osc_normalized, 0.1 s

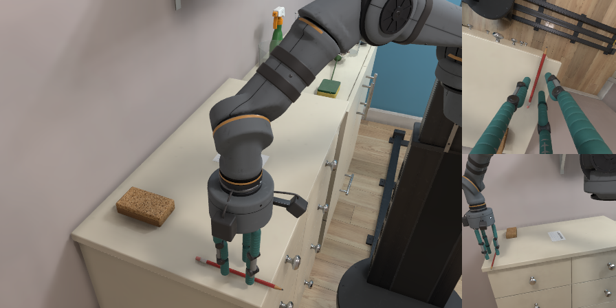R 541 -386 35, -1 1 -100, 51 86 0, 40. Camera 968 -216 622, -74 -32 -59, -40 91 0

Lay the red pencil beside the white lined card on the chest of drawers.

[0.000, 0.000, 0.000, 0.000, 0.000, 0.000, 0.38]
